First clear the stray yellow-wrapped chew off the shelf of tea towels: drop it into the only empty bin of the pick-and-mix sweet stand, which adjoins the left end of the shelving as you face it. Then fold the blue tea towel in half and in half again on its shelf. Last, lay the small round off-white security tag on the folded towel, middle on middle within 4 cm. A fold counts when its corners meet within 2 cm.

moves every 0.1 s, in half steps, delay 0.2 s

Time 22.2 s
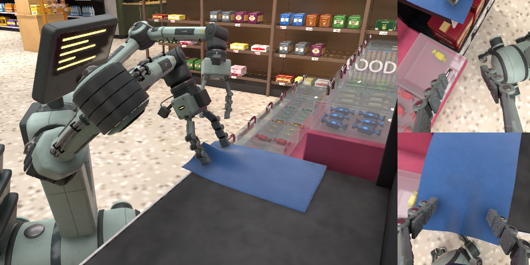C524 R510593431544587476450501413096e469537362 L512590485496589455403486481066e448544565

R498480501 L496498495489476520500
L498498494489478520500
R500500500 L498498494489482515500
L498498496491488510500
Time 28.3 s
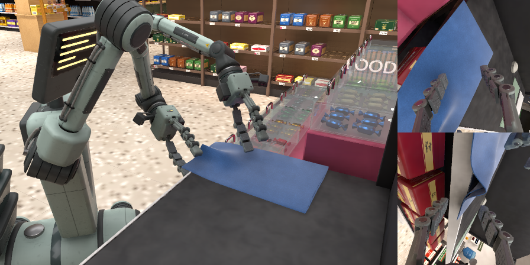C524 R495598425549540423535409475062e467516409 L533585427529571436529429436066e451525519

hold
L500500500
R500500500500500500460 L500504500
R500500500500500500460 L500514500
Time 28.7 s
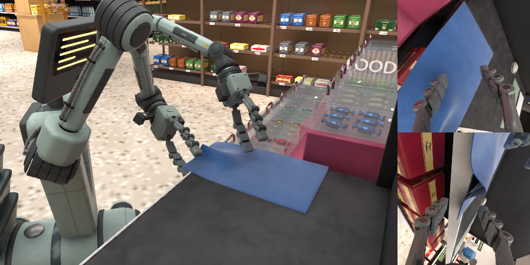C524 R495598424549540423535409475062e467516409 L533585427529571436529429436066e451525519

R500500500500500500460 L500522500
L500524500
L500516500
L500510500
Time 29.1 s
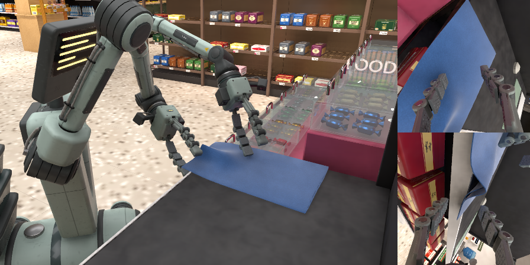C524 R495598425549540423535409475062e467516409 L533590427529571436529429436065e452526520

hold
R500500500500500500460
R500500500500500500460
R500500500500500500463
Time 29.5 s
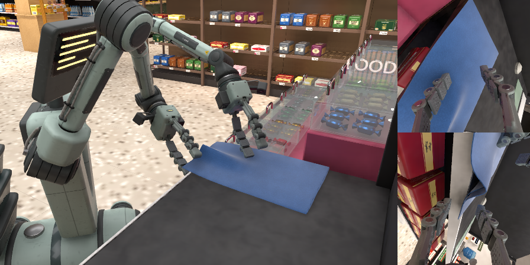C524 R495598425549540423535409475030e467516409 L533590427529571436529429436065e452526520

hold
hold
hold
hold
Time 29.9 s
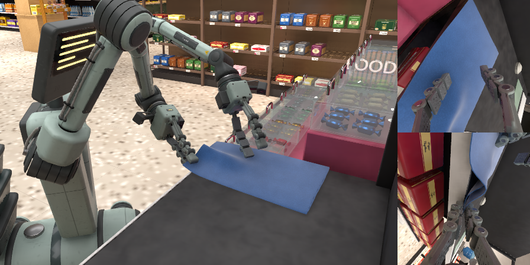C524 R495597424550539422533409476003e466516409 L533590427529571436529429436065e452526520

hold
hold
L504500498
hold
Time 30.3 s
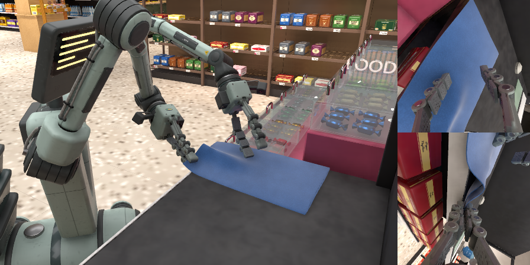C524 R495596424550538422532408476003e466516409 L533590427529571436529429436065e452526520

L502502499
hold
hold
R500502500 L502506499
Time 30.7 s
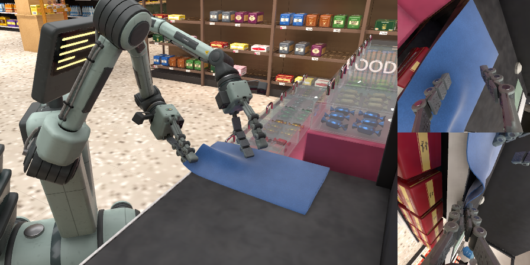C524 R495596424550538422532408476003e466516409 L533590427529571436529429436065e452526520

R500496500 L502508499
R500496500
hold
hold
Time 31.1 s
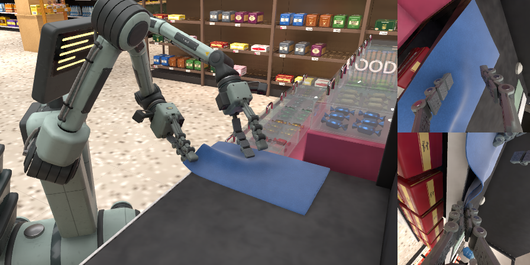C524 R495596424549540423534409475002e465516407 L533591427529571436529429436064e453527520

hold
R498496494 L505504491500504500500
R498492490 L508504484500510500500
R499492487500502500500 L510504478500512500500
R502494488500504500500 L510502478500510500500
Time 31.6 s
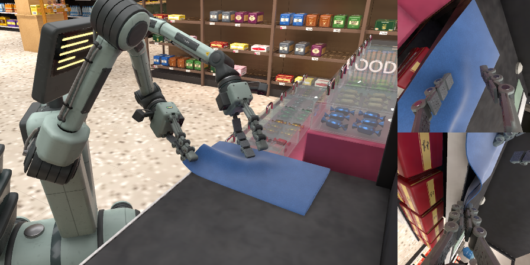C524 R494595423549540423535410475002e465515406 L534591425527571435527429434064e455528519

R502496488500504500500 L510502478500510500500
R504498488500504500500 L509502479499510498500
R504500488499506498500 L509502479499510498500
R504500490499506498500 L507500480498508501500
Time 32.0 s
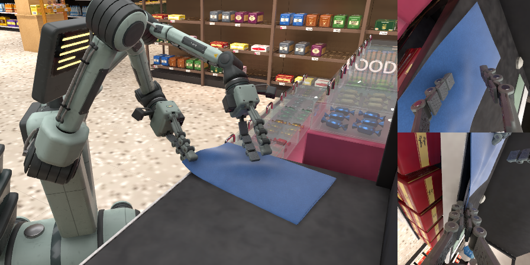C524 R495594421547540422534410474002e465515403 L536592420522571433522430432064e459533516

L505500487498504501500
R501500497
hold
hold
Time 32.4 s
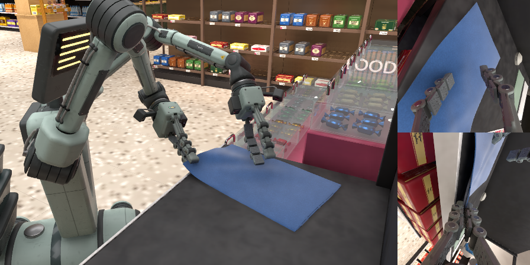C524 R495594419545540420533409474002e465516402 L537592418519571432519429432064e461536514

R491502504500502500500 L497502499
R484504509500504500500 L493502499
R484506509501506502500 L490502498
R487508505501506502500 L490502498
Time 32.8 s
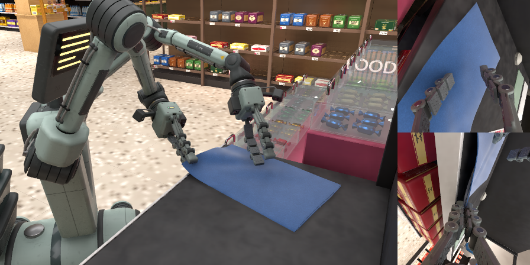C524 R493594420544539419532409473002e465515404 L536592418519571432519429432064e461535514

R491514504500506500500 L492502497
R494516502 L492500497
L495502498500502500500
R497508499 L499502498
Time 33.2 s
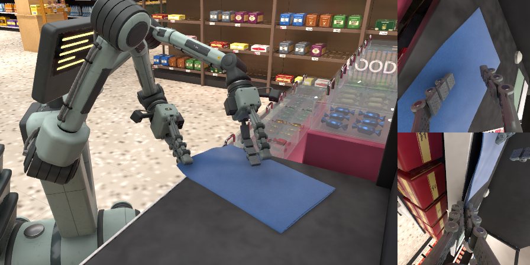C524 R492596421542538418530409473003e466516408 L534592417519570432519429432064e460534515

hold
hold
R498504501502498506500 L501502508500496500500
R498500501502494506500 L500504515500494500500
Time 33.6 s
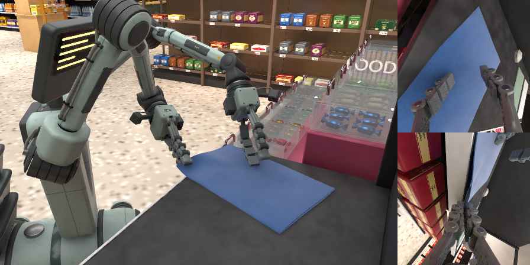C524 R492596421542538418530408473003e466516408 L534592417519571432519429432064e460534515

R498498501502490506500 L498502520500494500500
R500498500502490504500 L498502520500494500500
R500500500501490502500 L498500520500494500500
R499502503501490502500 L498500520500494500500
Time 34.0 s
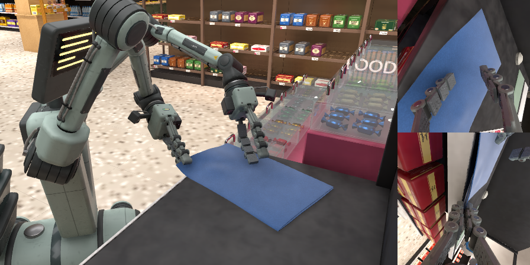C524 R491595421546539420533409474002e465515406 L533592421522570432522429433063e458532518

R499502503501490502500 L498502520500494500500
R501502502501490502500 L498502520500494500500
R501502502501490502500e489496494 L498500520502494499500
R499502503501490502500 L495500519503496501500
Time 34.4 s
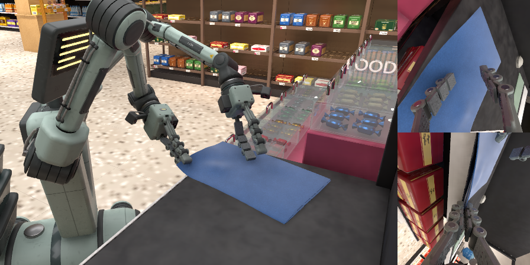C524 R491596421552539424535409477003e464515404 L533592425525570433525429434063e456530521

R498500501500490500500 L495500519500496500500
R501502502501492502500 L497502519500494500500
R501502502 L498502512
hold
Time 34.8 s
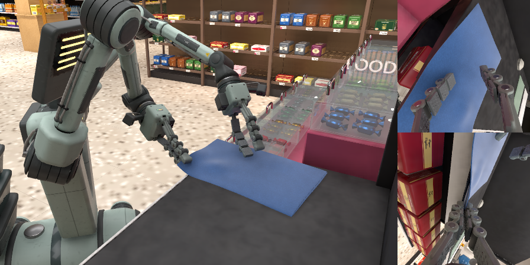C524 R491596422557540428536409479002e462514403 L532592430528571435528429435063e453527524

hold
R500502500498498501500 L499496503
L492472508
L483448516496500502500
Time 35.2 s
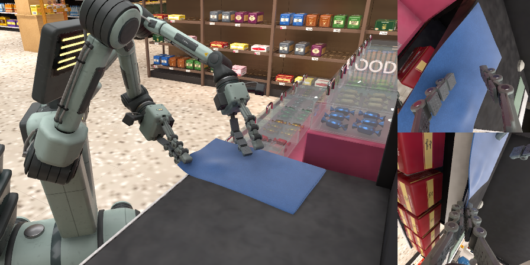C524 R491596422557539428536409479003e462514403 L532592430528571435528429435063e452527524

R500500500501500502500 L462450533488500503500e461478553
L441468551480498504500
L429482562474498505500
L426490566469498504500
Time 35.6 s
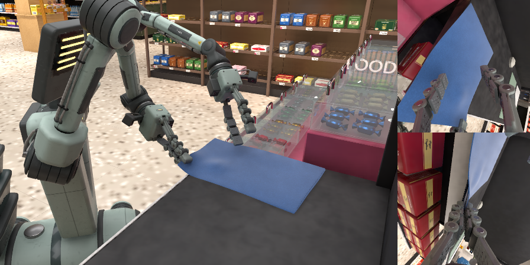C524 R491595422558540428537409479002e462514403 L522582439528564428530423443066e445523535

R500502500 L427504563467498505500
L432520559468500507500
L447544548466500508500
L465562534468500507500
